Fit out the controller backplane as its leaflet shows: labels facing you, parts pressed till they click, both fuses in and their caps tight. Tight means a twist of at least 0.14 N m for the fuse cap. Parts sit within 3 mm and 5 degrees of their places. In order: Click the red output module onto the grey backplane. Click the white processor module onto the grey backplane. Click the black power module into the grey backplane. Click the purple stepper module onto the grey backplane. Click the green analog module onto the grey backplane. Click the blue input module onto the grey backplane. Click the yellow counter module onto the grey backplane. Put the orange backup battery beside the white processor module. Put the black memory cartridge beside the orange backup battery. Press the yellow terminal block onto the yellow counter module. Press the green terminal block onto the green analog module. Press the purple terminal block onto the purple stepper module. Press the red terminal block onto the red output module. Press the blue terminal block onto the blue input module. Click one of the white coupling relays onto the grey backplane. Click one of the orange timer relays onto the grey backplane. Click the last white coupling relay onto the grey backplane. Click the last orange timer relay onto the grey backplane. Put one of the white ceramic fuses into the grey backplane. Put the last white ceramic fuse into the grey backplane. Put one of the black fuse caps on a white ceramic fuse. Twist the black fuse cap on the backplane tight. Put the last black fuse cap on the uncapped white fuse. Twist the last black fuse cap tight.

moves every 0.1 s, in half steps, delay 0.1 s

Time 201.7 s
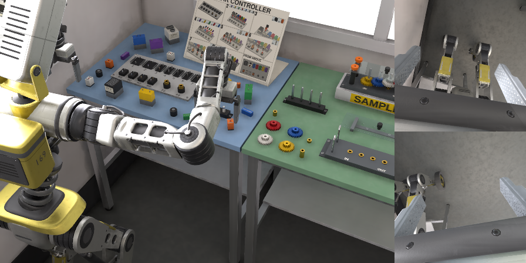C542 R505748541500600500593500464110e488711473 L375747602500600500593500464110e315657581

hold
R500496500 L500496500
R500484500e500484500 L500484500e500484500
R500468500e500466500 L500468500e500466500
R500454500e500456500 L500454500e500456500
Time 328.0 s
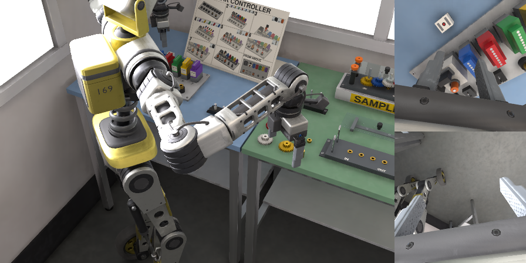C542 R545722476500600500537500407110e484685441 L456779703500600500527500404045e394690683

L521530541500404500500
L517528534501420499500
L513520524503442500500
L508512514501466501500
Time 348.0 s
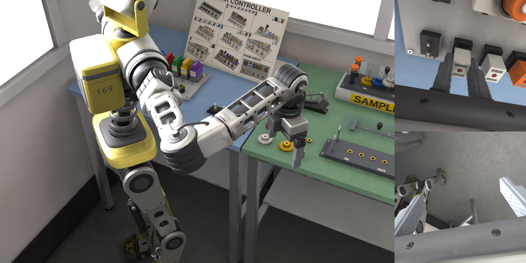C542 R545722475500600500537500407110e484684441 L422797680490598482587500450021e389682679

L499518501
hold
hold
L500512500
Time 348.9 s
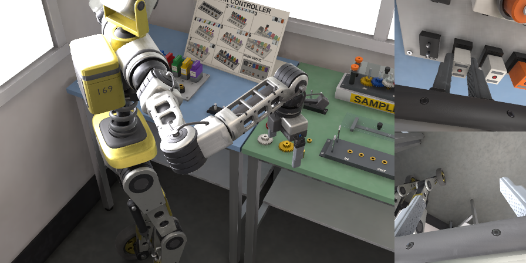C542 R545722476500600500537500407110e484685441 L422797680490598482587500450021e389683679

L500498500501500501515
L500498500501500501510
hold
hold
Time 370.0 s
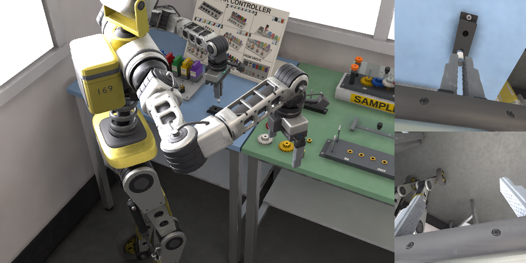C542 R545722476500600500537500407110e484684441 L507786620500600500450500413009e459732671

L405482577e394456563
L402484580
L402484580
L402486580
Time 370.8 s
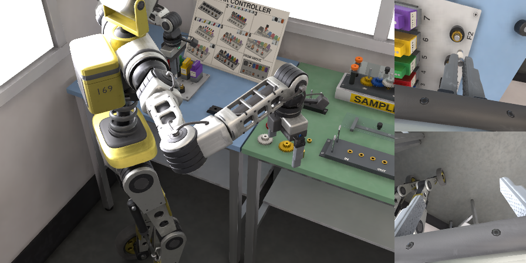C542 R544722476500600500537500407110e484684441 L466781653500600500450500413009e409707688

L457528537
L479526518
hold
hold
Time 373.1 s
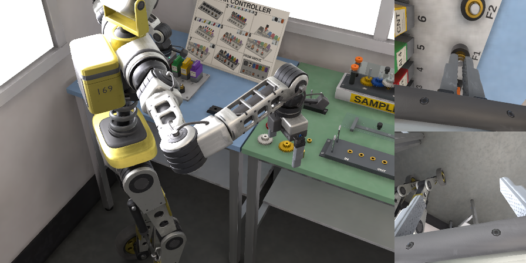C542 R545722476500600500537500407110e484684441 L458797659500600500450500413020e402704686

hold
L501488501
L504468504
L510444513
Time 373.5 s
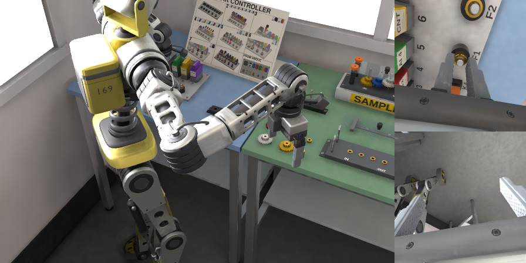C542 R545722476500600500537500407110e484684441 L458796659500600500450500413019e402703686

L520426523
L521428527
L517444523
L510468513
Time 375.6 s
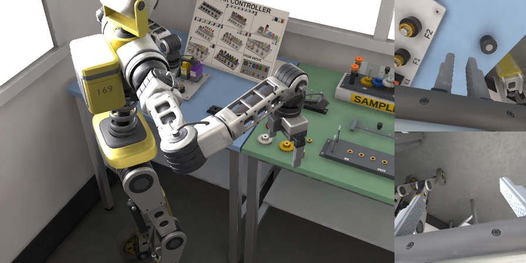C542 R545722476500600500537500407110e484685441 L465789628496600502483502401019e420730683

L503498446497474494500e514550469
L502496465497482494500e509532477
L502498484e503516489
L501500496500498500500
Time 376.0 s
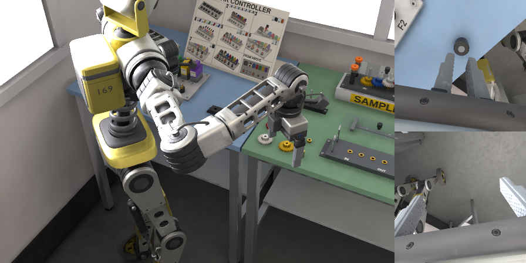C542 R544722476500600500537500407110e484685441 L466789618500600500500500400019e423741676

hold
L500500500
hold
L500508500500500500526
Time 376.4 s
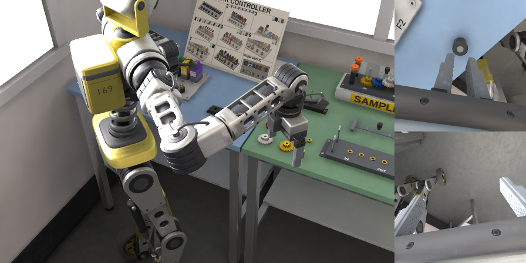C542 R545722476500600500537500407110e484685441 L466789618500600500500500400019e424742676

L500524500
L499542499499500499500
L499558499
L499560501
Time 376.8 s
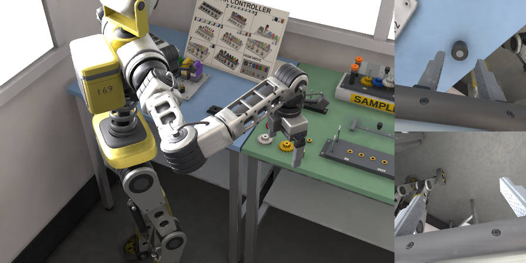C542 R545722476500600500537500407110e484685441 L466795618500600500500500400045e422743675

L500550500
L500532500
L500514500
L500502500500500500460
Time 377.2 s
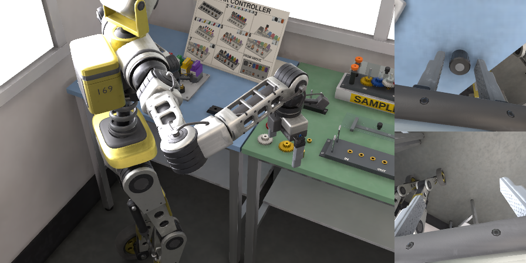C542 R545722476500600500537500407110e484685441 L466804618500600500500500400045e420744674

L500500500500500500460
L500500500500500500464
hold
L500490503500498500500
L500472506500496500500
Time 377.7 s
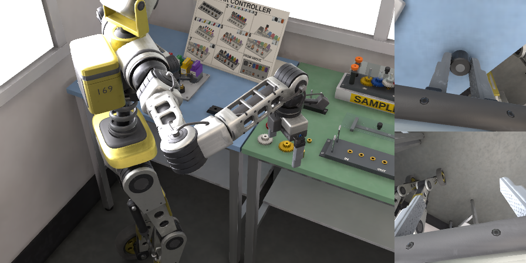C542 R545722476500600500537500407110e484685441 L466805618500600500500500400027e420744673

L504460516500486500500
L508458531500470500500
L512460552500452500500
L515462572500436500500
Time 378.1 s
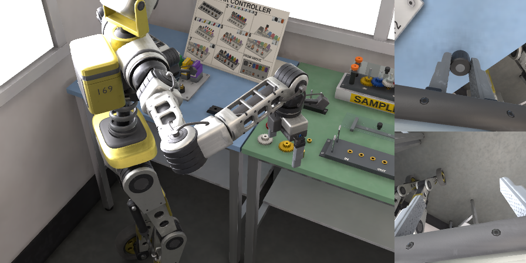C542 R545722476500600500537500407110e484685441 L466797621500600500512500401027e419741676

L516462582499424501500
L518464586499420501500
L518470584500426500500
L515484572501436499500
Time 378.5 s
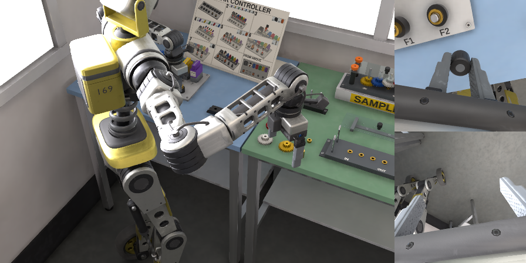C542 R545722476500600500537500407110e484685441 L470789638500600499560499420027e413729682

L512498555500450500500
L508514537501468501500
L506518520501482501500
L500512506
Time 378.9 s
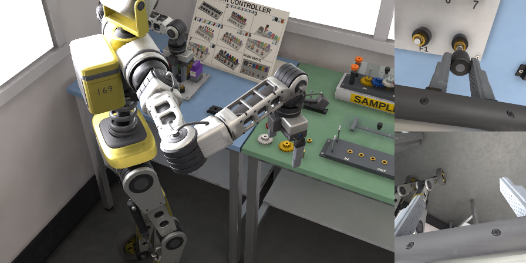C542 R544722476500600500537500407110e484685441 L472788650500600499585500448027e409723684

hold
hold
hold
L503508500501500499500
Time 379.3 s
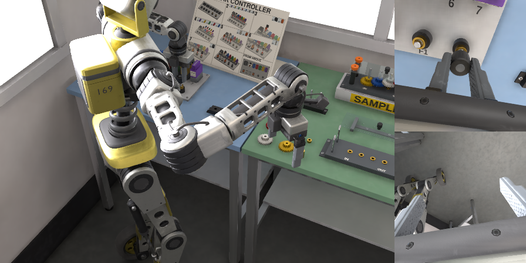C542 R545722476500600500537500407110e484685441 L472790651500600500587500451027e409724684

L503516500
L501520499
L501518501499506499500
L501516501500530500500
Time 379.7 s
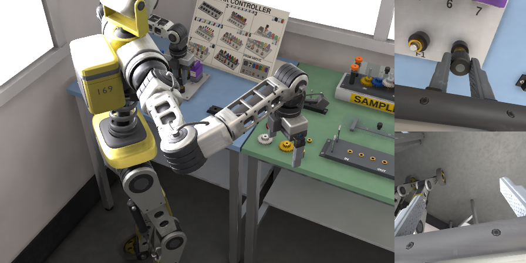C542 R545722476500600500537500407110e484685441 L473793651500600500587500450027e409725683

L499512501500558500500
L500508500500584500500
L500506500500604500500
L500502500500614500500
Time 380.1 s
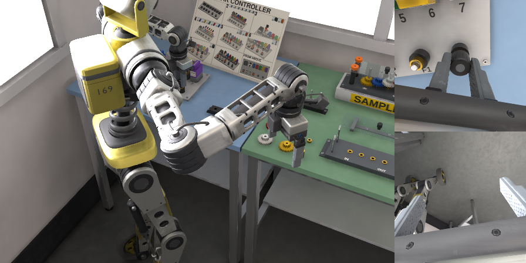C542 R544722476500600500537500407110e484685441 L473795651500600500554500416027e410725683

L500502500500616500500
L500504500500614500500
L500504500500614500500
L500504500500616500500
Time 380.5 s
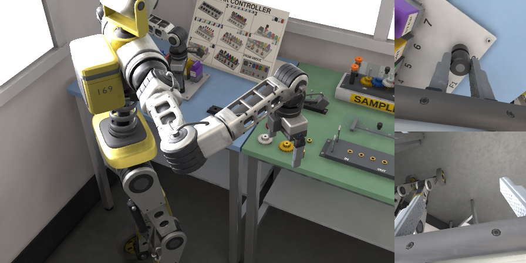C542 R544722476500600500537500407110e484685441 L473796651500600500473500404027e411724684

L500506500500616500500
L501504499500616500500
L501504499500616500500e508490506
L501504499500616500500
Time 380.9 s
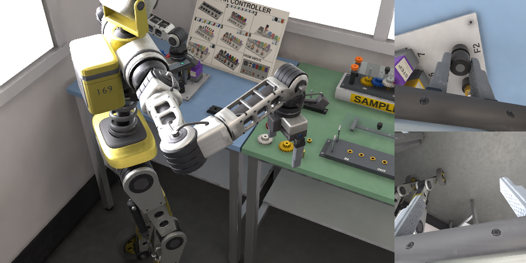C542 R544722476500600500537500407110e484685441 L473797651500600500410500456027e412722685

L501504499500616500500
L500504497500616500500
L500504497500616500500
L500504497500616500500
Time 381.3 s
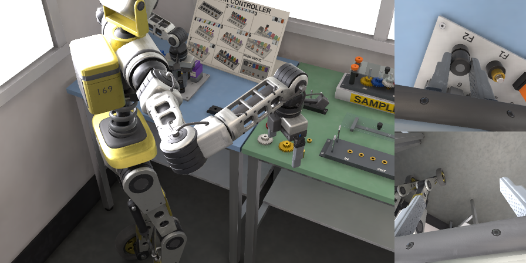C542 R544722476500600500537500407110e484685441 L473797651500600500408500539027e413720686

L500504497500616500500
L500504497500616500500
L500504497500616500500
L500504497500610500500
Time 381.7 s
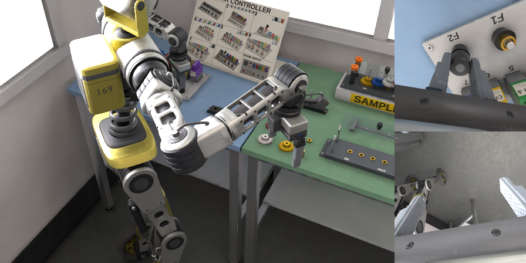C542 R544722476500600500537500407110e484685441 L473797651500600500468500595027e414719686

L499504499500598500500
L499504499500570500500
L499504499500542500500
L499504499500520500500
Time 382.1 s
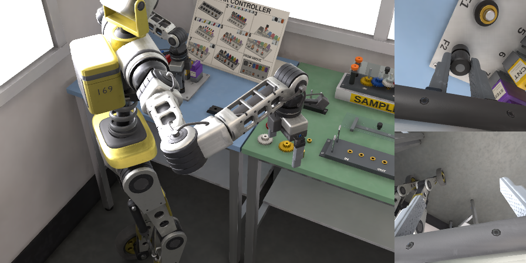C542 R545722476500600500537500407110e484685441 L473797651500600500528500596027e414718687

hold
hold
L499504499500500500515
hold
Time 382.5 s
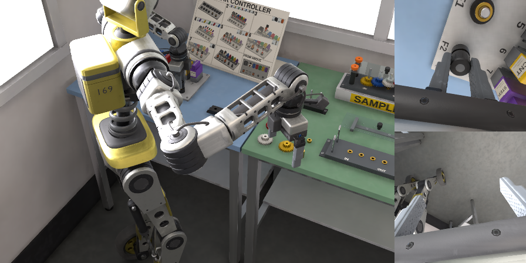C542 R544722476500600500537500407110e484685441 L473797651500600500534500594027e414718687

hold
hold
L500500500500494500500
L501500501500470500500
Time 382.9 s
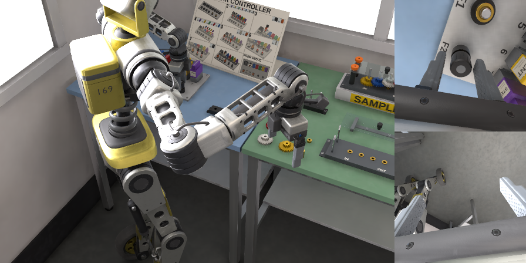C542 R545722476500600500537500407110e484685441 L473797651500600500534500594042e414718687

L501498501500442500500
L500498500500412500500
L500498500500390500500
L500500500500382500500
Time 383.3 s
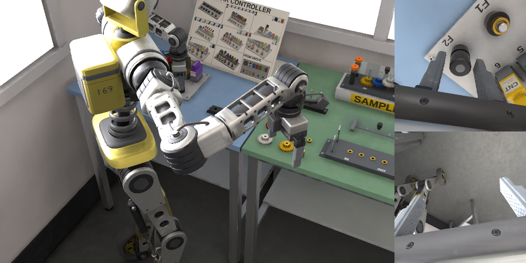C542 R545722476500600500537500407110e484685441 L473797651500600500485500599042e414719686

L500500500500380500500
L500500500500378500500
L500500500500378500500
L500502500500380500500
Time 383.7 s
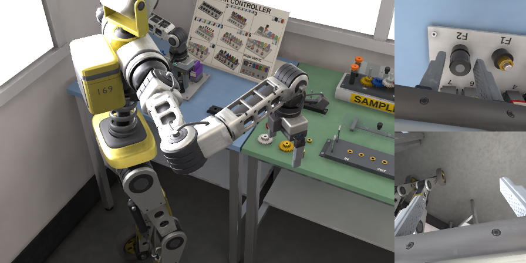C542 R545722476500600500537500407110e484685441 L473797651500600500414500551042e413720686

L500500500500380500500e499502499
L500500500500380500500
L500500500500380500500
L500500500500380500500
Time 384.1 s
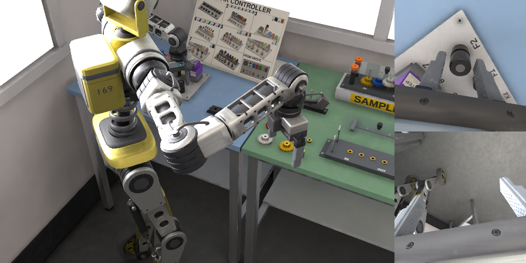C542 R545722476500600500537500407110e484685441 L473797651500600500406500466042e412721685

L500500500500378500500
L499500499500378500500
L500500500500380500500
L500500500500380500500
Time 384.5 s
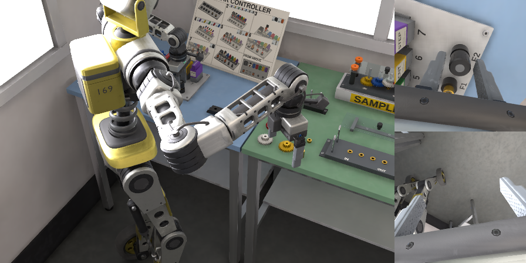C542 R545722476500600500537500407110e484685441 L473797651500600500467500406042e411723684

L500500500500380500500
L501500499500380500500
L500500500500380500500e497506497
L500502500499378499500
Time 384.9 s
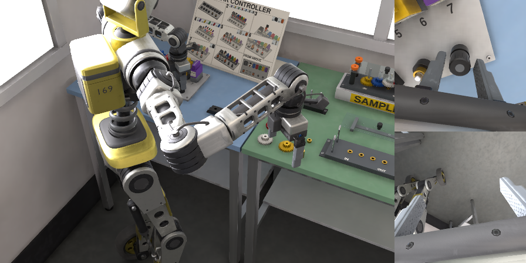C542 R544722476500600500537500407110e484685441 L473797651500600500552500414042e410725683

L500500500499378499500
L500500500499380501500
L500500500500382500500
L500500500500386500500
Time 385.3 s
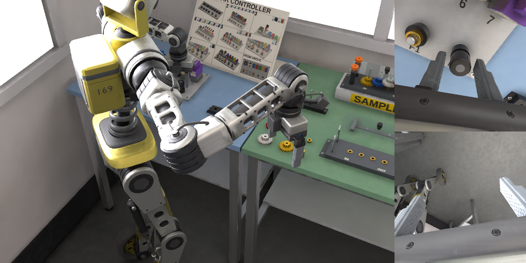C542 R544722476500600500537500407110e484685441 L473797651500600500599500486042e409727682

L500500500500398500500
L500500500500426500500
L500500500500456500460
L500500500500480500460
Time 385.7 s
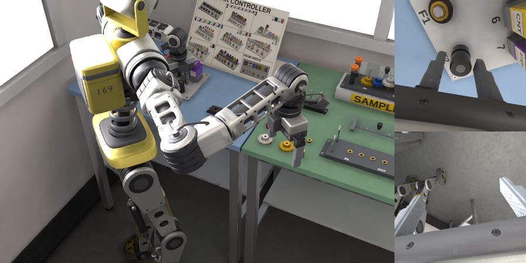C542 R545722476500600500537500407110e484685441 L473797651500600500588500548042e408730681

L500500500500494500460
L500502500500500500490
L500502500500506500490
L500502500500530500490
